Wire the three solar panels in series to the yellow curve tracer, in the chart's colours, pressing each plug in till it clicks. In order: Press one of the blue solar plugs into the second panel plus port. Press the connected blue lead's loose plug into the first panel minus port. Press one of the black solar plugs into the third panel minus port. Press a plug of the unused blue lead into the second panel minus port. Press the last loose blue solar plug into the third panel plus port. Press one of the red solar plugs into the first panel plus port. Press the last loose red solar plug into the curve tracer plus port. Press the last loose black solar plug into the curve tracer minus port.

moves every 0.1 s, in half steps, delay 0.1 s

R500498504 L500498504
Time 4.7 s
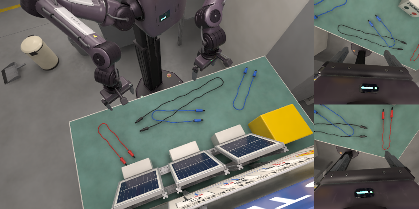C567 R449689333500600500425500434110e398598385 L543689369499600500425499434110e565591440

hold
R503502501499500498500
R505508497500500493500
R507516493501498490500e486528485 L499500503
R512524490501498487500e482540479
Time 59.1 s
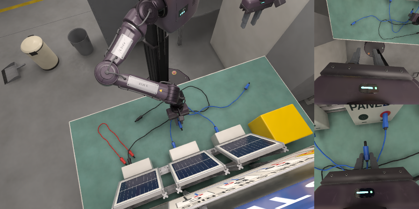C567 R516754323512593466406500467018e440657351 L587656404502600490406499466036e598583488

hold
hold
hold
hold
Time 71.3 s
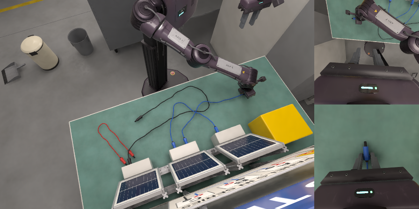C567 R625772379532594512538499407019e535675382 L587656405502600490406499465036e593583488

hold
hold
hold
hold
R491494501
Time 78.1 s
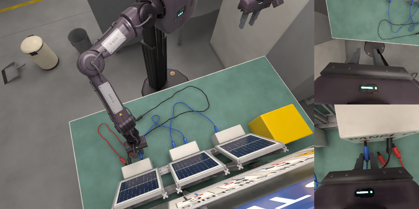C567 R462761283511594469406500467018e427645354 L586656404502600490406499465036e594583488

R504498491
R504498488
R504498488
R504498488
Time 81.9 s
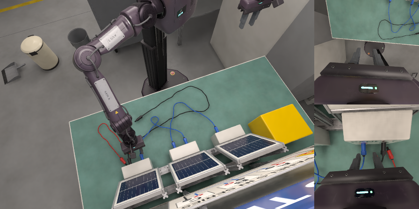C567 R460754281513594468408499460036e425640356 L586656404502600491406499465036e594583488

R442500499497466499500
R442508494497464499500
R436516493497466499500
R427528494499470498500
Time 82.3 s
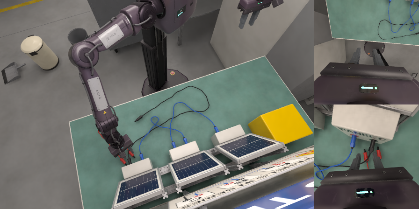C567 R446753281522593472424499435036e423636358 L586656404502600490406499465036e594583488

R429532496500478500500
R443530496498488501500
R463522498
R483510499
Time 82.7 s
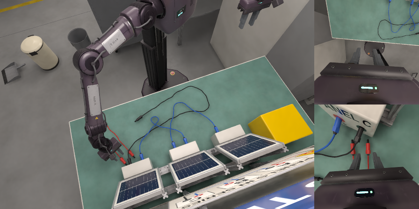C567 R432760279526593475434499425036e425643356 L586656404502600490406499465036e594583488

hold
hold
hold
hold
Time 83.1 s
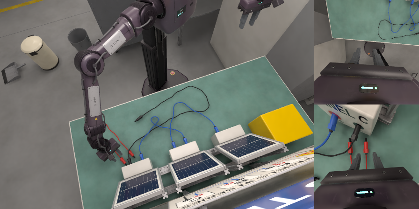C567 R431761279526593475434498425036e425645355 L586656404502600490406499465036e594583488

R506516498503506501500
R515534493503512501500
R516540492503510501500
R512534492
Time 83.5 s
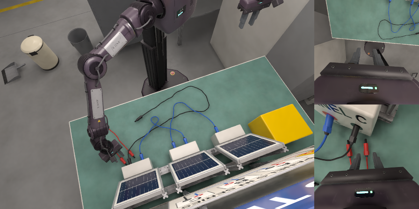C567 R433766278524594475430500429036e427649354 L586656404502600490406499465036e594583488

R510524496
R504514500
hold
hold
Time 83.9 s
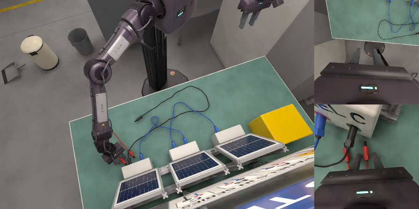C567 R435772276524594476429500430036e430656353 L586656404502600490406499465036e594583488

R499498503500500500464
hold
hold
hold
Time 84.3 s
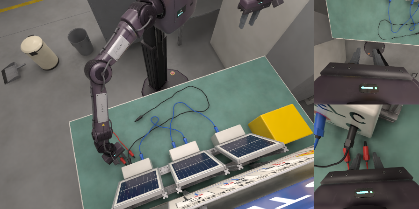C567 R435772276524594476429500430036e430656353 L586656404502600490406499465036e594583488

hold
hold
hold
hold
hold
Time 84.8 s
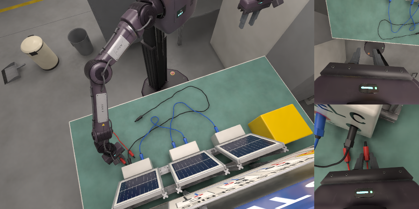C567 R435772276524594476429500430018e430656353 L586656404502600490406499465036e594583488

hold
R497476521
R494454539
R492430555
R496418569
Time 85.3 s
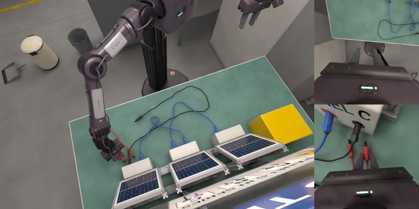C567 R434765281524594476429500430018e427649354 L586656404502600491406499465036e594583488

R504414573499502498500
R516420577e482404542
R537434576
R556448573502502499500
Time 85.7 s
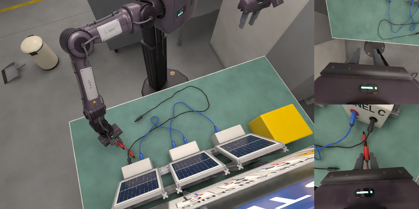C567 R436748297523594474428499431018e422624362 L586656404502600490406499465036e594583488

R575462569
R586474564500502500500
R591484561500504500500
R593488557
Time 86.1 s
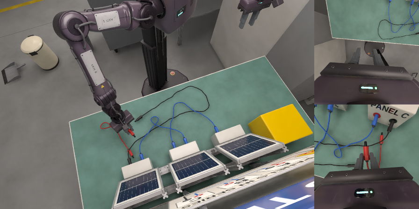C567 R453740311523594474427499432018e421612369 L586656404502600491406499465036e594583487

R593490557500502500500
R593492559500504500500
R594490558
R593488557502502499500
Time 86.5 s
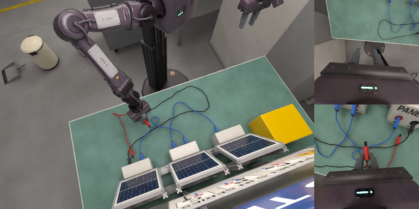C567 R474739324522594474425499434018e421612369 L586656404502600491406499465036e594583487

R595490556502504499500
R597492555
R598498549500502500500
R601504542500504500500
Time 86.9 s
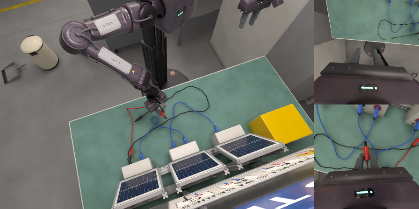C567 R495737336522594474424500436018e421621364 L586656404502600490406499465036e594583487

R603508534500504500500
R603512527498504501500
R605518523
R606520520500502500500
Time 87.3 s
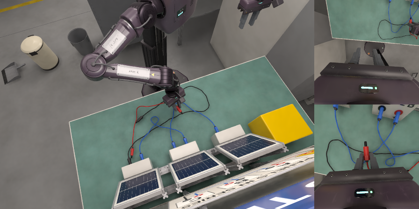C567 R518740342521594473422500438018e429649352 L586656404502600490406499465036e594583487

R605522519500504500500
R606522518e616592488
R607522519500502500500e619556486
R606522518500504500500e619526486
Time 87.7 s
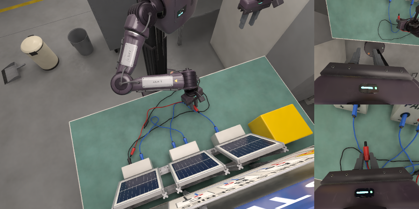C567 R542745345520594473420500440018e452675348 L586656404502600490406499465036e594583487

R604520514e612522497
R604520514499502498500e609524511
R602520515499504498500
R598520516
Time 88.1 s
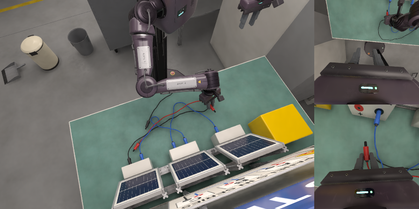C567 R562750348519594472419499441018e477680347 L586656404502600490406499465036e593583487

R581516515500502500500
R557510511
R530506507
R509502504
